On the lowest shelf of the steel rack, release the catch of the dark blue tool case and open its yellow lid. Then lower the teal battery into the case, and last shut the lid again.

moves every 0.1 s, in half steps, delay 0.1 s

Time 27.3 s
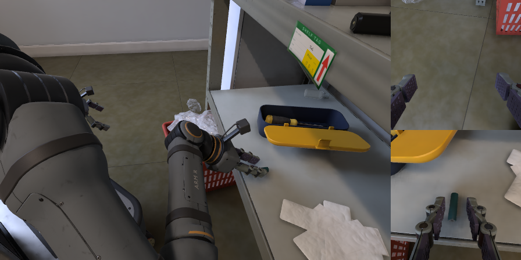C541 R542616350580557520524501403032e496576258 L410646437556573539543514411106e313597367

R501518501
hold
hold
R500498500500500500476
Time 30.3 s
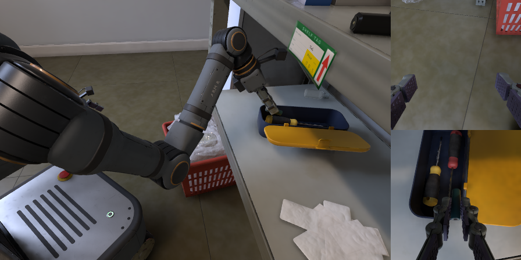C541 R561595391559580497495500400013e490594341 L410647437556573539543514411106e313597367

R538504512
hold
R503498497501500499500
hold
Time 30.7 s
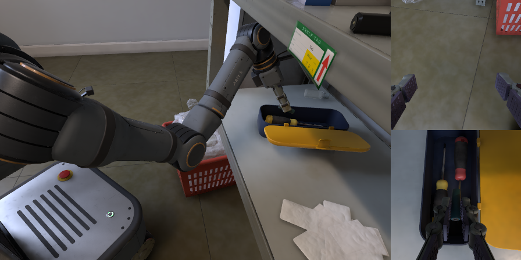C541 R568596394556583496492501400013e493591342 L410646437556573539543514411106e313597367

R499502499
R501520499502500511500
R504542499503500524500
R506558498502500533500
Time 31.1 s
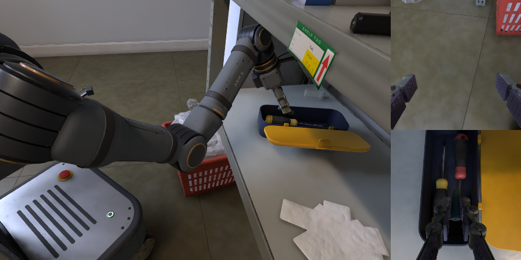C541 R569600394550586496491500400013e495590341 L410647437556573538543514411106e313597367

R504558499502500533500
R501550499504500523500
R501536499
R499524499
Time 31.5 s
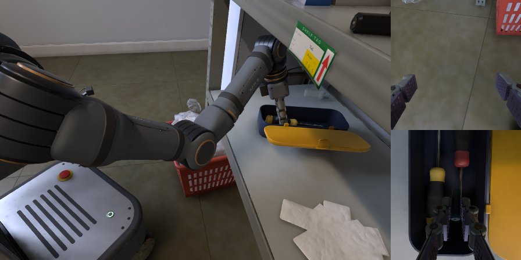C541 R569610394536593497491500400013e499587340 L410647437556573539543514411106e313597367

R499512499500500500515
R500504500500500500505
R500500500
hold
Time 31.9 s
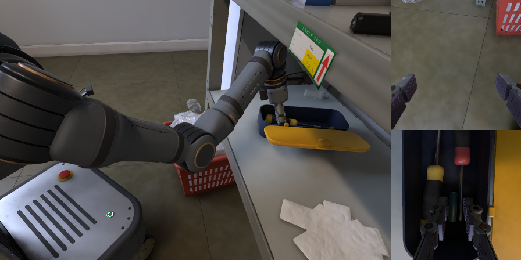C541 R569612394536593497491500400023e498588340 L410647437556573538543514411106e313597367

hold
hold
hold
hold
R496466498498500486500
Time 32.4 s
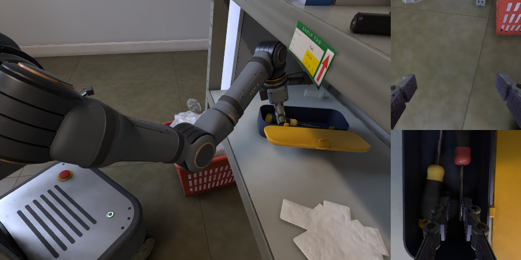C541 R569612394536593497491500400018e498588340 L410647437556573539543514411106e313597367

R493436498498500470500
R488418489501502462500
R482426476505506463511
R473440454515512471500
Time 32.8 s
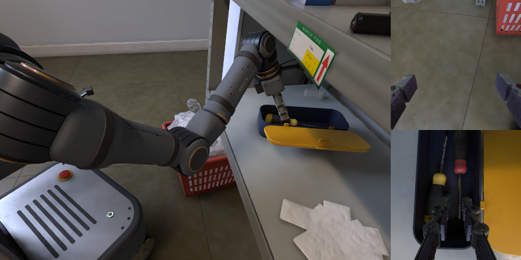C541 R567599392554584498490504401018e494593339 L410647437556573538543514411106e313597367

R466452434525516477520
R462458421531516481500
R460462418532516482516
R461468423532518482500
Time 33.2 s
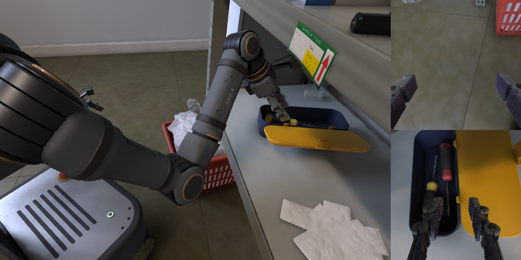C541 R561591379566575507483524404044e493601322 L410646437556573538543514411106e313597367

R466474429532518482507
R471482437532518482500
R475488445531516483500
R480498453532516485500
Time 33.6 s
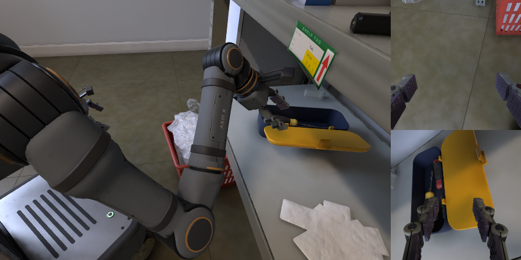C541 R555587367575564514477546414051e498598295 L410646437556573538543514411106e313597367

R484504461534516484506
R486508467534516484500
R488510468532516482500
R489512470532516482500
